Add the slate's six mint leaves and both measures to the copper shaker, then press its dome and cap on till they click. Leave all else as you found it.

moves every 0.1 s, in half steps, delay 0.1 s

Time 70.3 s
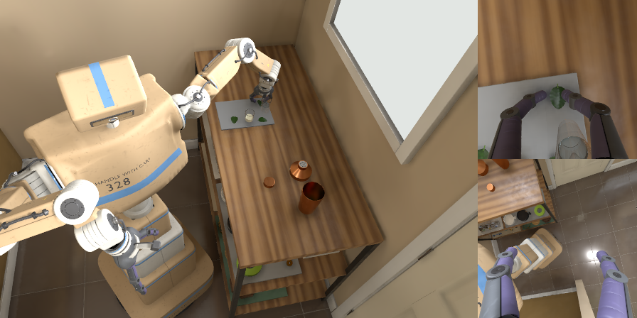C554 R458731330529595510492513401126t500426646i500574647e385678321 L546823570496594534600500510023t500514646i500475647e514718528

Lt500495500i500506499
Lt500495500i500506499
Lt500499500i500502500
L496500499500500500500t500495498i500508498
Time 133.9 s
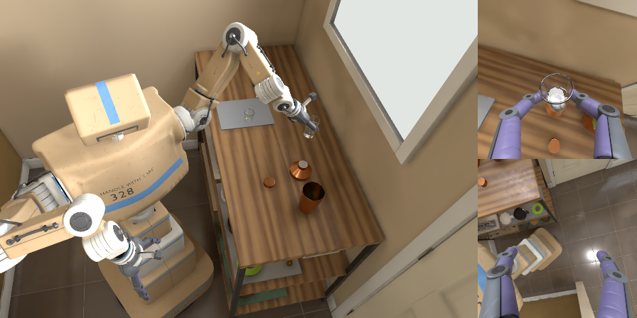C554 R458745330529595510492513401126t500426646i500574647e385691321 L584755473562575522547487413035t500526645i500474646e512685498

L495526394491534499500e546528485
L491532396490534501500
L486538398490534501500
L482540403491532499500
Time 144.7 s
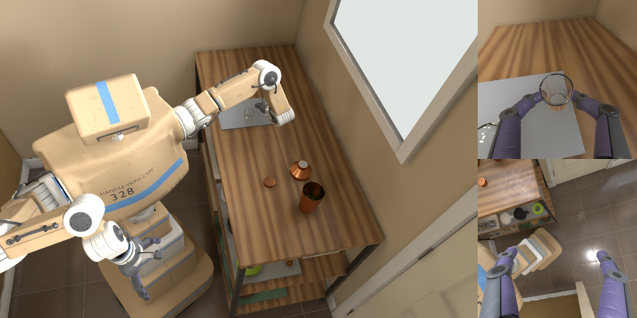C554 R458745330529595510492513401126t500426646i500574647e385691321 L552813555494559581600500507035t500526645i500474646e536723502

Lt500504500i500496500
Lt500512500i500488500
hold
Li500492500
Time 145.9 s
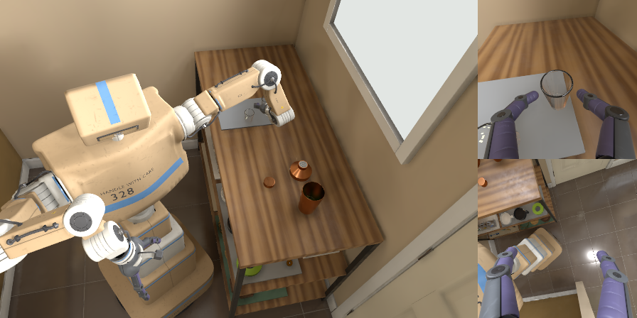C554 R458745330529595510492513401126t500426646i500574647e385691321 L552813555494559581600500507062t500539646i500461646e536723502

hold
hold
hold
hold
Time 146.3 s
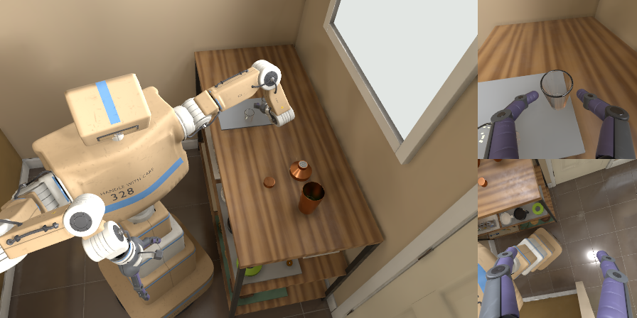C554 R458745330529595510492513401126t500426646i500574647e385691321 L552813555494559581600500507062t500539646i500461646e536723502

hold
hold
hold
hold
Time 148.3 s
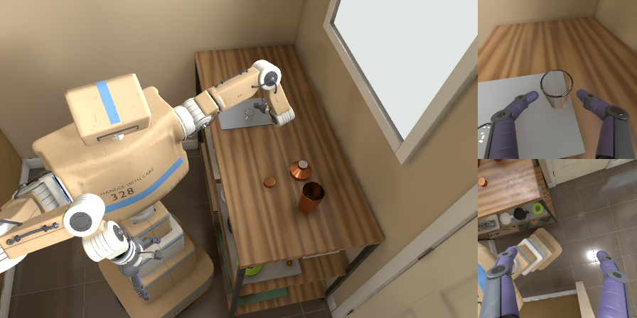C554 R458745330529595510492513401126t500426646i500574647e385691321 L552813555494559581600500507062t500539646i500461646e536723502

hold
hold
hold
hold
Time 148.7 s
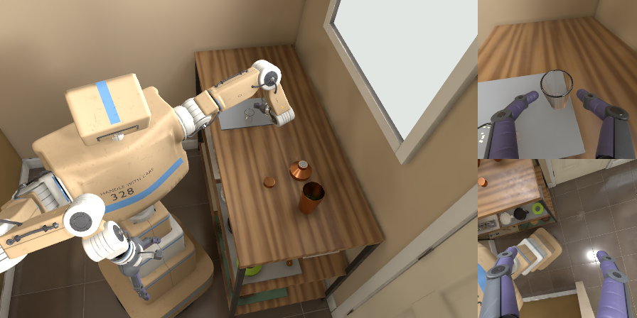C554 R458745330529595510492513401126t500426646i500574647e385691321 L552813555494559581600500507062t500539646i500461646e536723502

hold
hold
hold
hold
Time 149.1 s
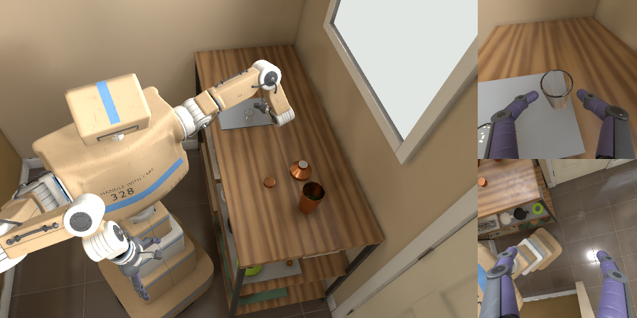C554 R458745330529595510492513401126t500426646i500574647e385691321 L552813555494559581600500507062t500539646i500461646e536723502

hold
hold
hold
hold
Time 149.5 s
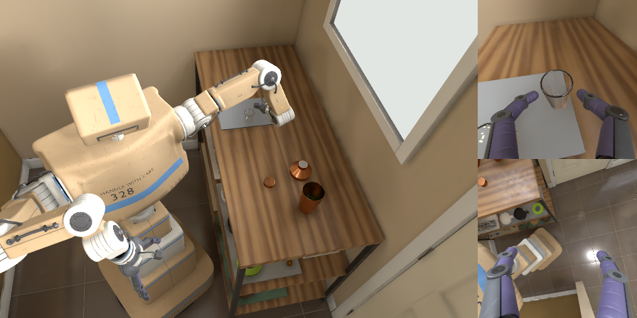C554 R458745330529595510492513401126t500426646i500574647e385691321 L552813555494559581600500507062t500539646i500461646e536723502

hold
hold
hold
hold
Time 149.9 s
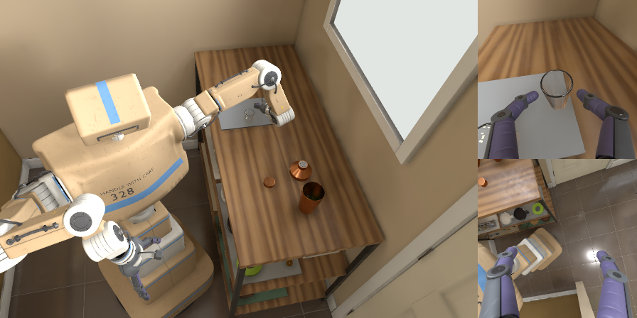C554 R458745330529595510492513401126t500426646i500574647e385691321 L552813555494559581600500507062t500539646i500461646e536723502

L507492471t500498500i500503500e509498482
L519486441497504501500t500494500i500509499e518494464
L527482418491514503500t500498500i500504500e516474453
L532480406484524506500i500499500e511456447
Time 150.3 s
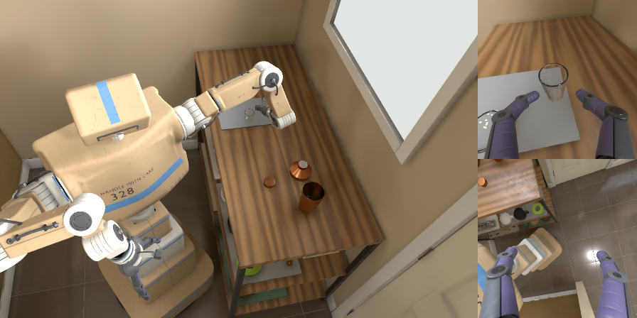C554 R458745331529595510492513401126t500426646i500574647e385691321 L553813551494559580600500507059t500538646i500462646e538722499

L532480404481530507500e503452452
L532480404480532509500
L533482405479534510500
L535480406479534510500
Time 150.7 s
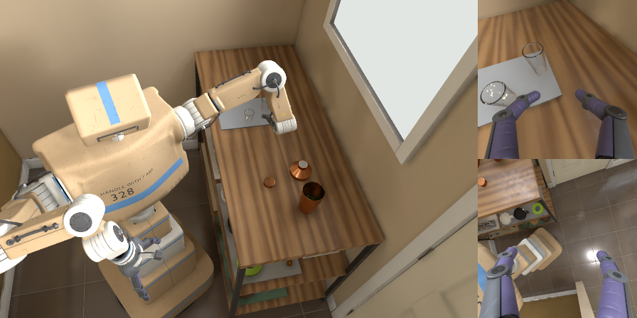C554 R458745330528595510492513401126t500426646i500574647e385691321 L562809529507569572599505486056t500537646i500464646e539712490

L532482406480532509500
L533482405478532507500e489478498
L534482403477534509500
L534482408479534510500
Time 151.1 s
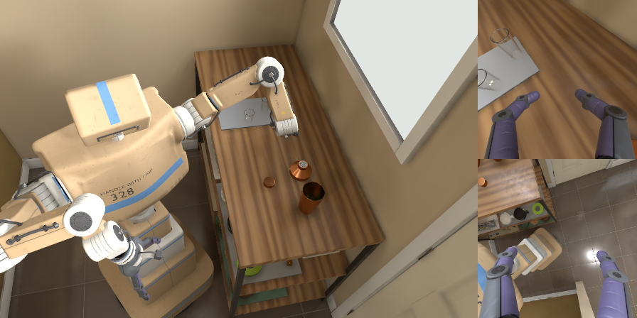C554 R458745330528595510492513401126t500426646i500574647e385691321 L570806508518579558592507461057t500537646i500464646e536705487

L535484406480534509500
L536484404478532507500
L536486404477532509500
L537488407478532507500
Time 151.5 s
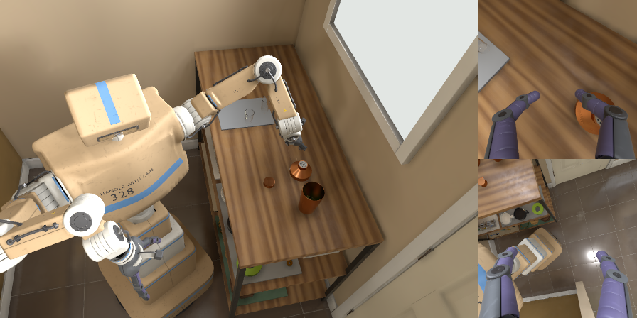C554 R458745330529595510492513401126t500426646i500574647e385691321 L578804487525588541579506439057t500537646i500464646e535702486

L531496420481530507500
L525502435485524505500
L513502461491514503500
hold
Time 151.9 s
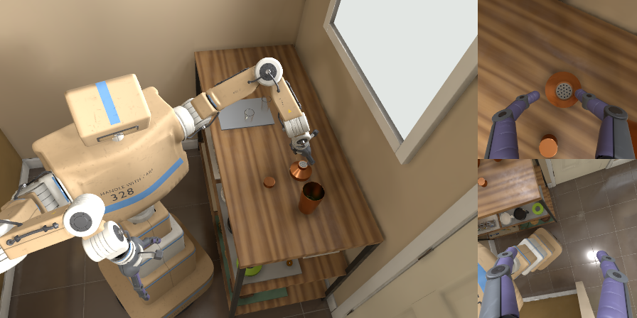C554 R458745330529595510492513401126t500426646i500574647e385691321 L586804470526594524565501424057t500537646i500463646e536703483

L497496501498500499500
L496496502
hold
hold
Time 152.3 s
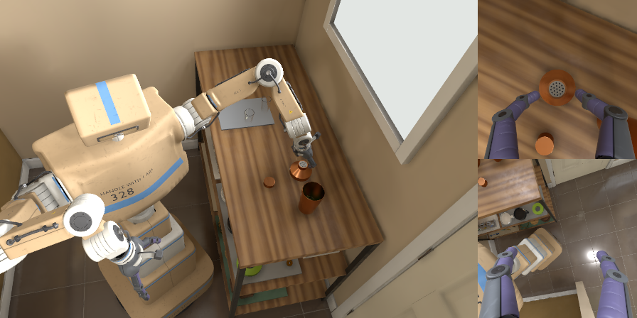C554 R458745330529595510492513401126t500426646i500574647e385691321 L586804468526594521563500422057t500537646i500463646e537703483

hold
hold
hold
L499518504
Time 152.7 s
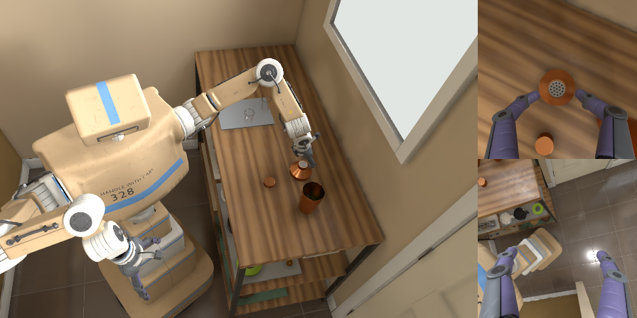C554 R458745330529595510492513401126t500426646i500574647e385691321 L586804468526594521563500423057t500537646i500463646e537703483

L503538509
L503546509
L501536506
L499520502
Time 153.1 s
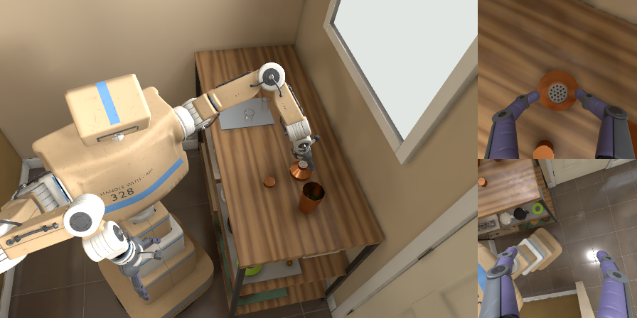C554 R458745330529595510492513401126t500426646i500574647e385691321 L587811469526594522563500423057t500537646i500463646e539707482

hold
hold
hold
Lt500498500i500502500
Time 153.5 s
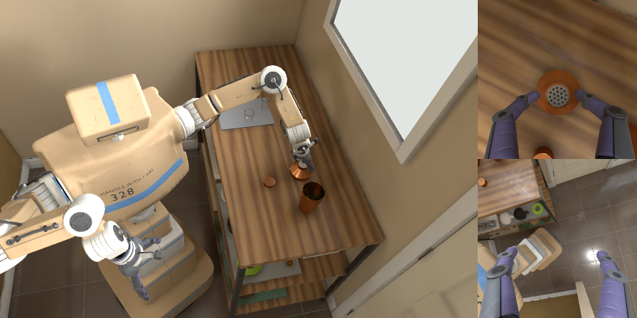C554 R458745330529595510492513401126t500426646i500574647e385691321 L587814469526594521563500423057t500537646i500463646e540709482

Lt500495500i500505500
hold
Lt500496500i500505500
Lt500496500i500504500
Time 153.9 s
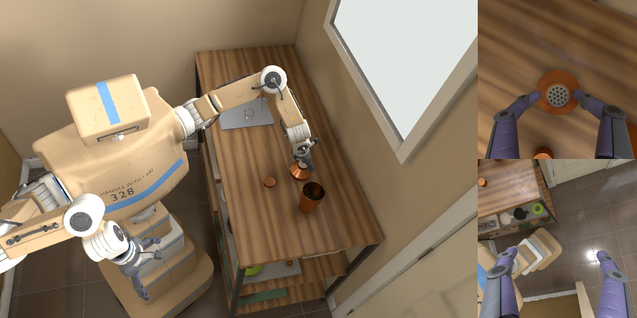C554 R458745330529595510492513401126t500426646i500574647e385691321 L588814469526594521563500423050t500533646i500467646e540709482

Lt500496500i500504500
Lt500496500i500504500
Lt500496500i500504500
Lt500496500i500504500
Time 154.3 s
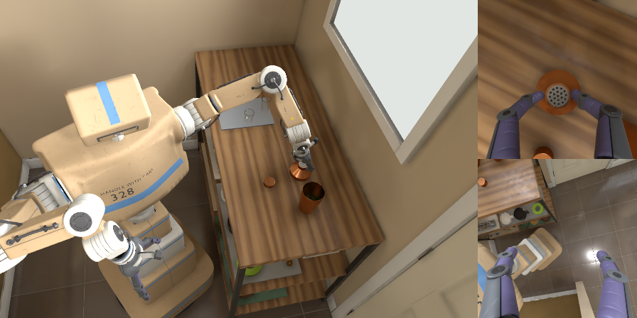C554 R458745330529595510492513401126t500426646i500574647e385691321 L588814469526594521563500423041t500529646i500471646e540709482

Lt500501500i500504500
Lt500495499i500509498
Lt500485495i500522492
Lt500475491i500532486
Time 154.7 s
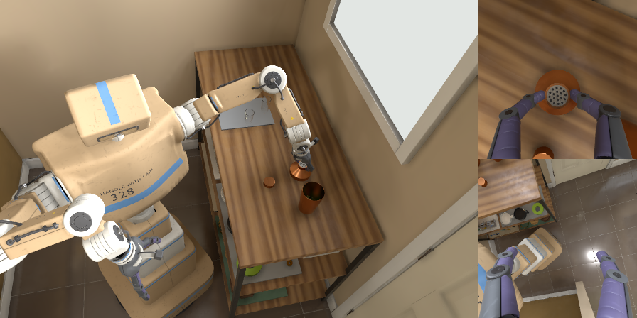C554 R458745330529595510492513401126t500426646i500574647e385691321 L588814469526594521563500423037t500528646i500474646e540709482

Lt500475490i500533485
Lt500475490i500534485
hold
hold
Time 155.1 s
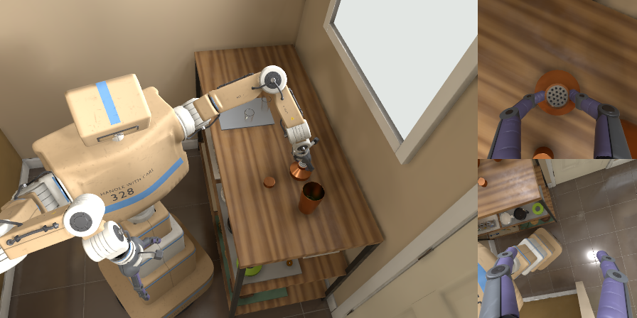C554 R458745330529595510492513401126t500426646i500574647e385691321 L588814469526594521563500423033t500525645i500476646e540709482

hold
hold
hold
hold
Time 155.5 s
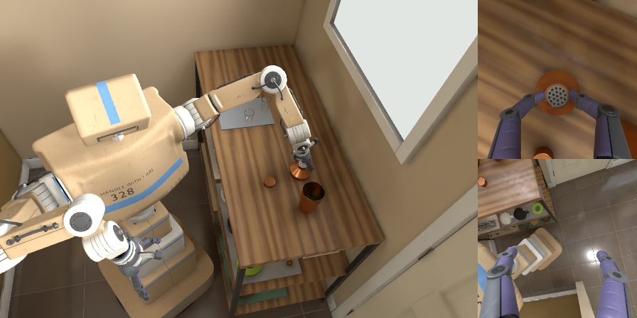C554 R458745330529595510492513401126t500426646i500574647e385691321 L588814469526594521563500423033t500525645i500476646e540709482

hold
hold
hold
hold
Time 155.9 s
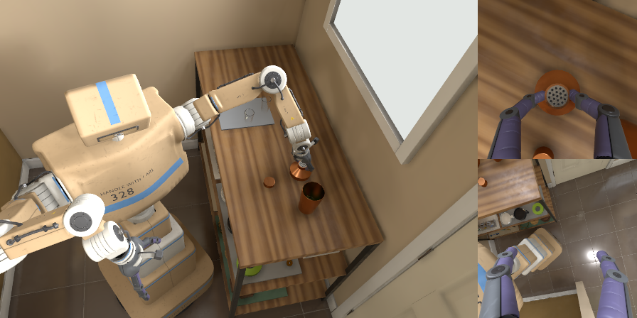C554 R458745330529595510492513401126t500426646i500574647e385691321 L588814469526594521563500423033t500525645i500476646e540709482

L494466494500504500500
L492438483500510500500
L489424474501522498500
L489424469501534498500
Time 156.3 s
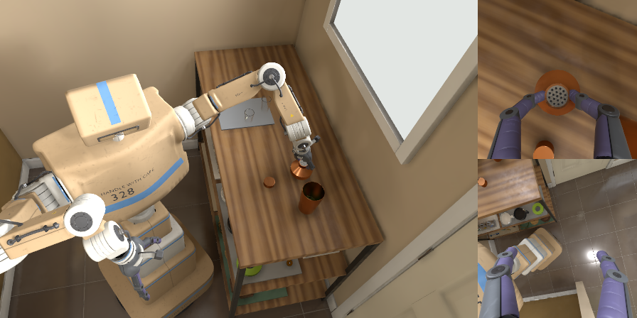C554 R458745330528595510492513401126t500426646i500574647e385691321 L587808468527594520561500420033t500525645i500476646e538705483

L490426465502540501500
L490426460502540501500
L490428457500540500500
L489428455500540500500e474472507
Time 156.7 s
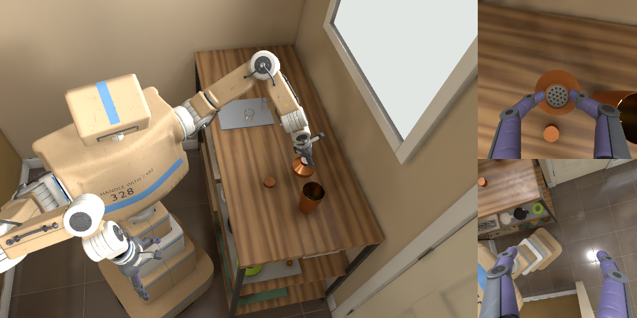C554 R458745330528595510492513401126t500426646i500574647e385691321 L586795461531594514541500409033t500525645i500476646e532696484

L487430454500540500500e482482510
L487434454500540500500e488490507
L487440446499540502500e493492500
L487450444499538502500e495490490
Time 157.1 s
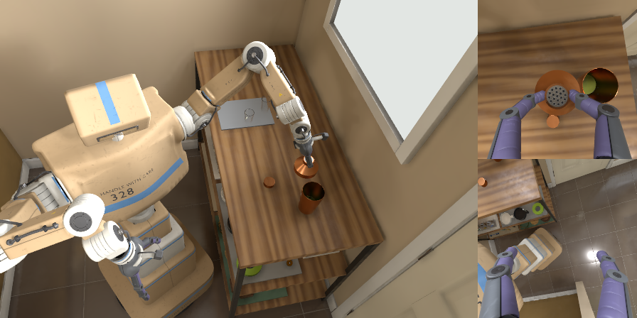C554 R458745330529595510492513401126t500426646i500574647e385691321 L584779450535594503509500400033t500525645i500476646e527691487

L487482454500534500500
L490510467500528500500
L494516484500516500500
hold
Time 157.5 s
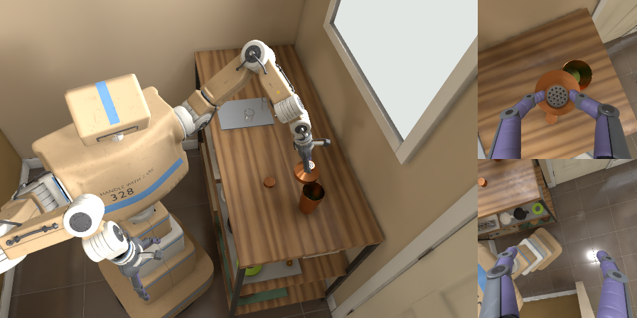C554 R458745330529595510492513401126t500426646i500574647e385691321 L582775440534594495484500401033t500525645i500476646e526691485

hold
hold
hold
hold
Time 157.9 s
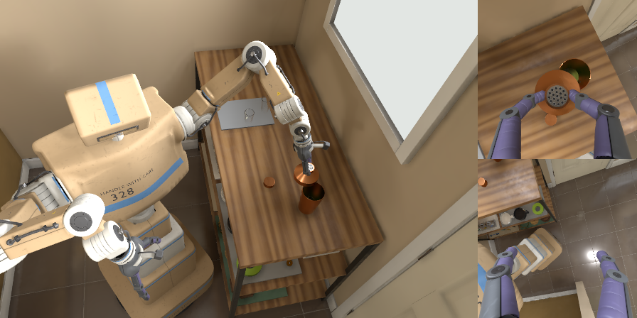C554 R458745330529595510492513401126t500426646i500574647e385691321 L582776439534594494482500402033t500525645i500476646e527691485

hold
hold
hold
hold
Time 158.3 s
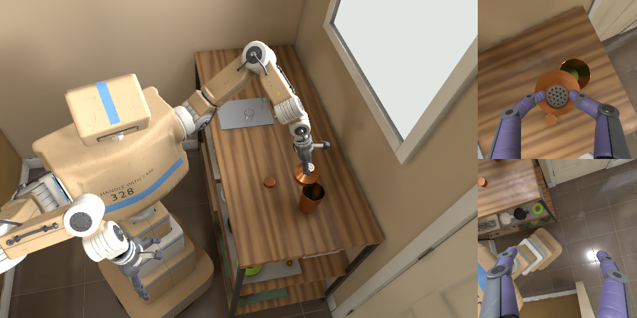C554 R458745330529595510492513401126t500426646i500574647e385691321 L582776439534594494482500402033t500525645i500476646e527691485

hold
hold
hold
hold
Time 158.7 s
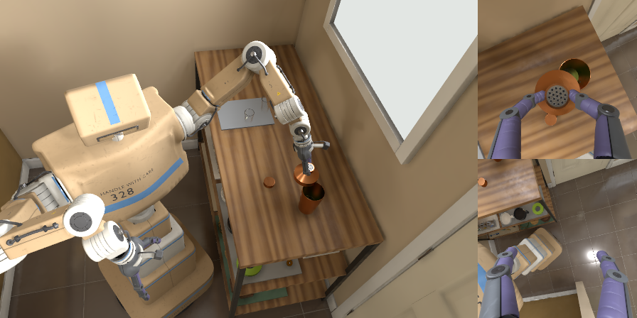C554 R458745330529595510492513401126t500426646i500574647e385691321 L582776439534594494482500402033t500525645i500476646e527691485

hold
hold
hold
hold
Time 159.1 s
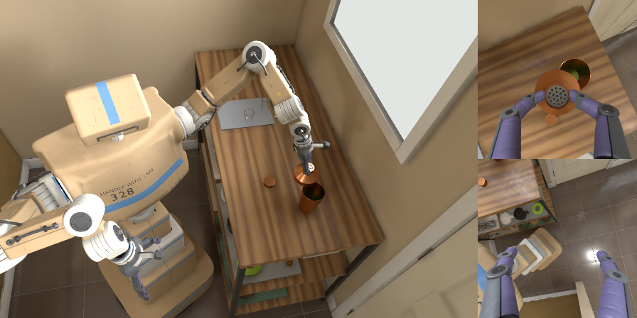C554 R458745330529595510492513401126t500426646i500574647e385691321 L582776439534594494482500402033t500525645i500476646e527691485

hold
hold
hold
hold
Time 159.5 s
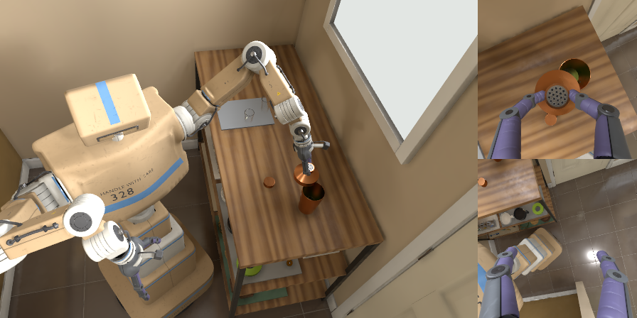C554 R458745330529595510492513401126t500426646i500574647e385691321 L582776439534594494482500402033t500525645i500476646e527691485

hold
hold
hold
hold
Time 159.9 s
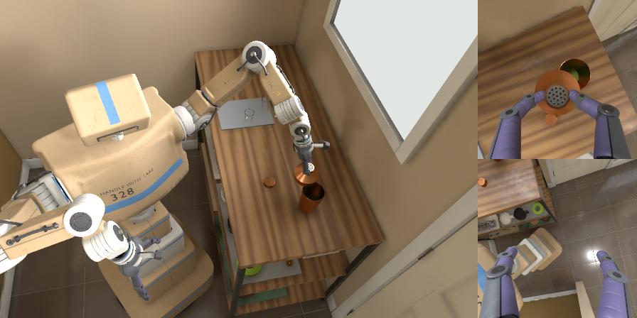C554 R458745330529595510492513401126t500426646i500574647e385691321 L582776439534594494482500402033t500525645i500476646e527691485

hold
hold
hold
hold
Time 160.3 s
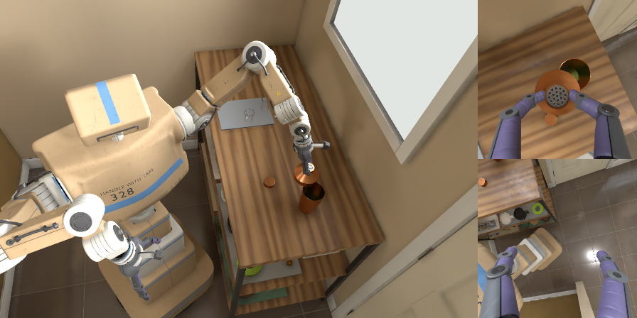C554 R458745330529595510492513401126t500426646i500574647e385691321 L582776439534594494482500402033t500525645i500476646e527691485

hold
hold
hold
hold
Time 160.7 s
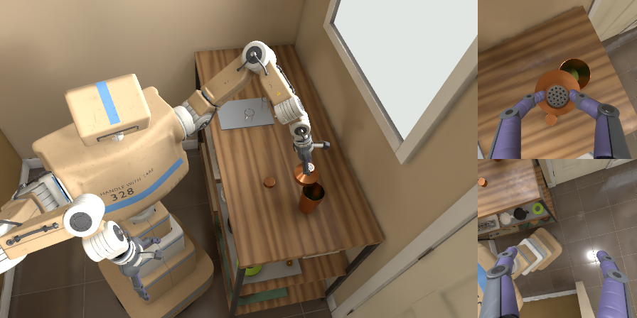C554 R458745330529595510492513401126t500426646i500574647e385691321 L582776439534594494482500402033t500525645i500476646e527691485

hold
hold
hold
hold
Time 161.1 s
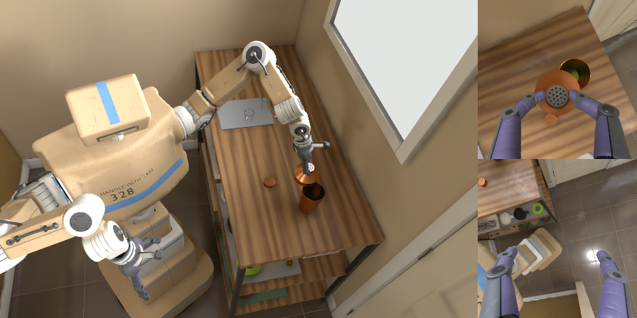C554 R458745330529595510492513401126t500426646i500574647e385691321 L582776439534594494482500402033t500525645i500476646e527691485

hold
hold
hold
hold
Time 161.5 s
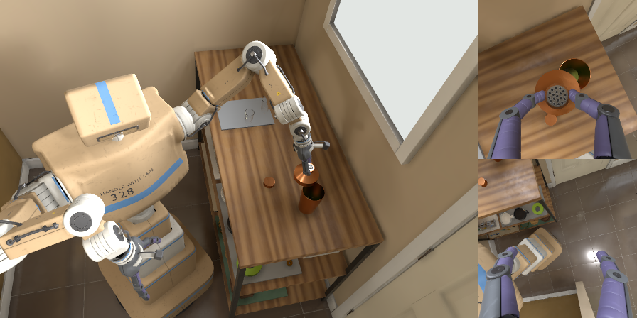C554 R458745330529595510492513401126t500426646i500574647e385691321 L582776439534594494482500402033t500525645i500476646e527691485

hold
hold
hold
hold
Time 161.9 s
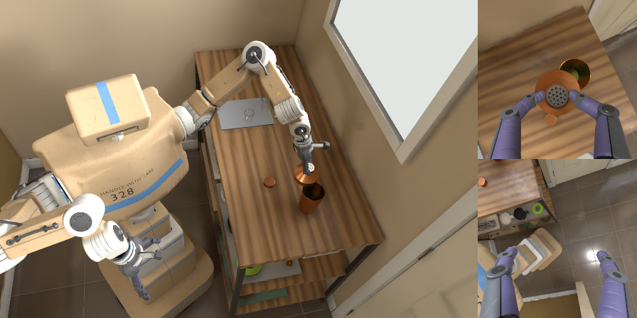C554 R458745330529595510492513401126t500426646i500574647e385691321 L582776439534594494482500402033t500525645i500476646e527691485

hold
hold
hold
hold
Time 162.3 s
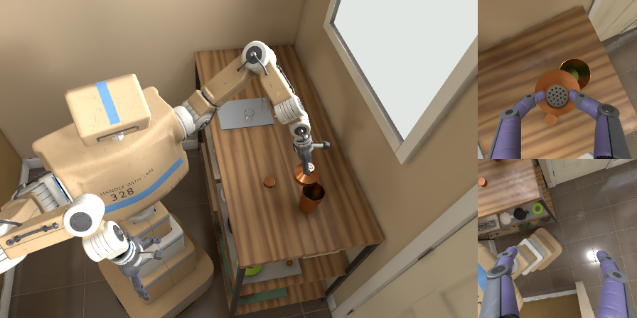C554 R458745330529595510492513401126t500426646i500574647e385691321 L582776439534594494482500402033t500525645i500476646e527691485

hold
L508496481
L521496461e522508455
L528500446e529516445
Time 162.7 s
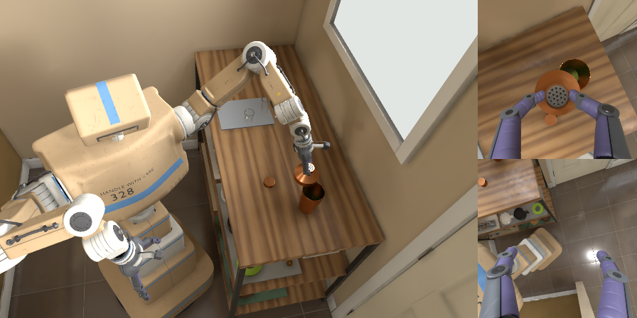C554 R458745331529595510492513401126t500426646i500574647e385691321 L583776438534594494482500402033t500525645i500476646e527691484

L528508446e529524448
L520514458e527526458
L512518474
L503512492
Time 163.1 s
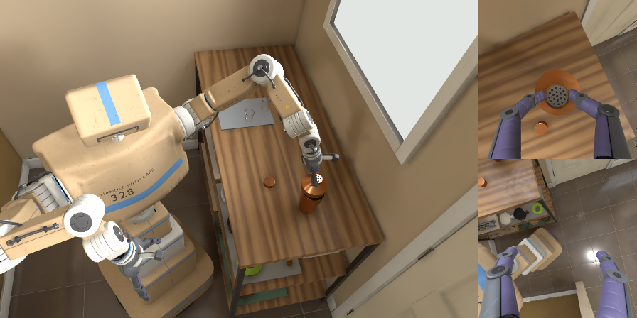C554 R458745330528595510492513401126t500426646i500574647e385691321 L589778427533594494482500402033t500525645i500476646e533695474

L498502499
hold
hold
hold
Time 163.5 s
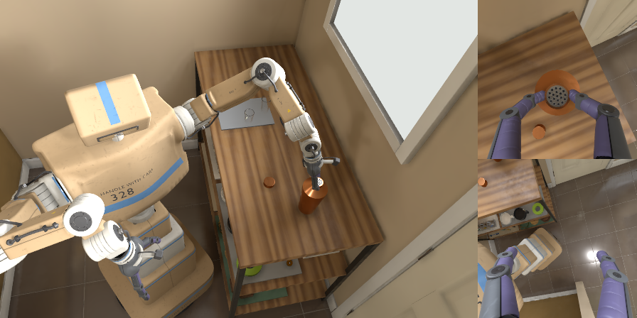C554 R458745331529595510492513401126t500426646i500574647e385691321 L590780426534594494482500402033t500525645i500476646e534696472

hold
hold
hold
L496498499
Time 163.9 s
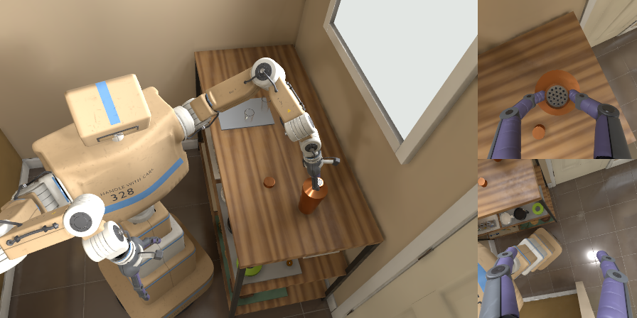C554 R458745330529595510492513401126t500426646i500574647e385691321 L590780426534594494482500402033t500525645i500476646e534696472

L496504499
L496508499
L494510501
L496510502
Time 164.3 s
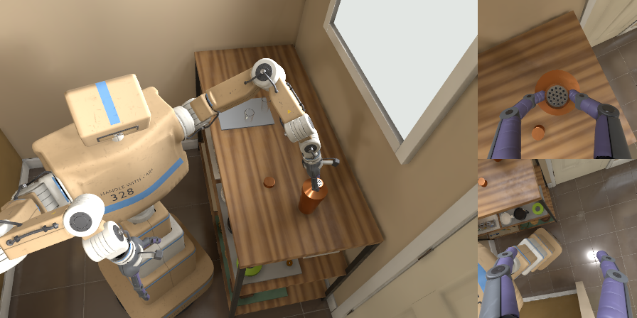C554 R458745330529595510492513401126t500426646i500574647e385691321 L590781426534594494482500402033t500525645i500476646e535697472

L496510502
L497510501
L496510499
L496510499
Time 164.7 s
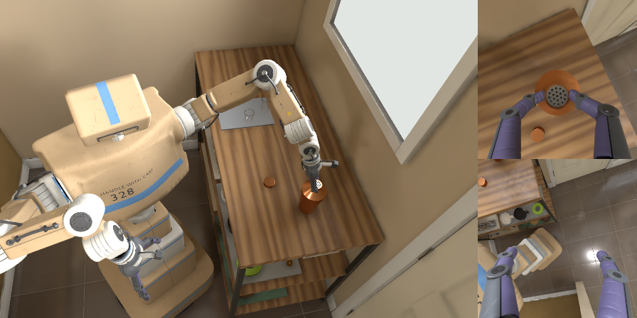C554 R458745330529595510492513401126t500426646i500574647e385691321 L590784426534594494482500402033t500525645i500476646e536698472

L496510499
L497512501
L497514501
L497514501
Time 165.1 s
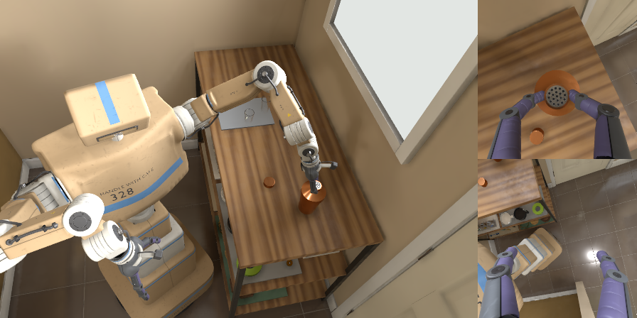C554 R457745330529595510492513401126t500426646i500574647e385691321 L590786426534594494482500402032t500524645i500475645e536699472

hold
L496512502
hold
hold
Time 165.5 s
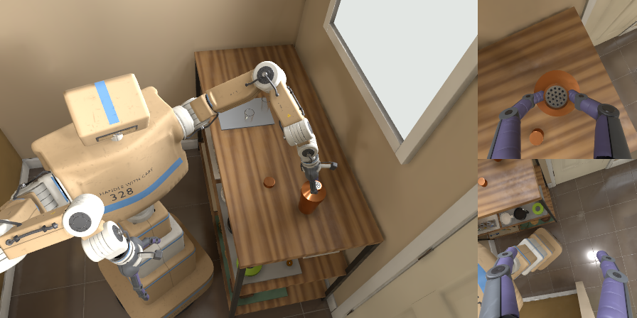C554 R457745330529595510492513401126t500426646i500574647e385691321 L590786426535594494482500402032t500523644i500475645e536699472

L497500501t500484495i500526491
L496502502t500495499i500508499
Lt500501500i500499500
Lt500503500i500497500
